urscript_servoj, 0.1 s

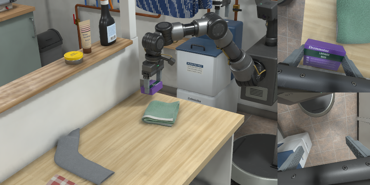R joints 159 -6 -121 67 66 107 -57, 313 51 207, 0 0 -100, 0 100 0, 110. L joints 165 29 133 67 -31 79 98, 329 727 71, 4 0 -100, -2 100 0, 88. Torso joints 368. Camera -604 2133 879, 52 -73 -44, -82 -57 -4
servoj([2.7711, -0.1008, -2.1099, 1.1710, 1.1553, 1.8619, -0.9902]) # right
rq_move(0) # right
servoj([2.8874, 0.5074, 2.3140, 1.1691, -0.5355, 1.3744, 1.7048]) # left
rq_move(50) # left
set_torso([0.368])

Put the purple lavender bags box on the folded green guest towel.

servoj([2.8793, 0.5290, 2.2259, 1.0934, -0.5235, 1.4316, 1.6743]) # left
rq_move(61) # left
